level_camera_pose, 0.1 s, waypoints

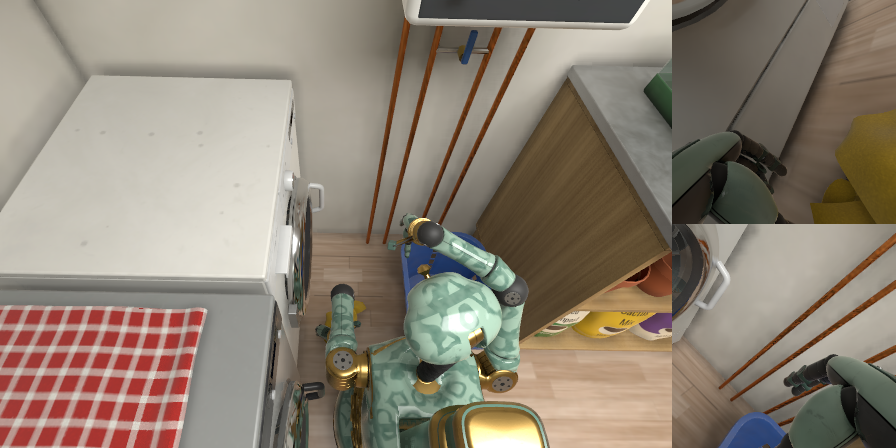R 206 823 507, 0 100 0, 1 0 100, 81, tips 13 -10 103, 18 89 104, 3 90 105. L -14 1360 394, 2 100 -1, 87 -3 -49, 37, tips 13 -5 105, 13 -73 105, 5 -36 63. Camera 1439, 2 83 56, 100 -2 0
R551706377500600500501500600081t500500500i500500500m500500500 L496840348502600499587497451037t500500500i500500500m500500500

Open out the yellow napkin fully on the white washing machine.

R552706377500600500501500600081 L498844347518598492590480462037
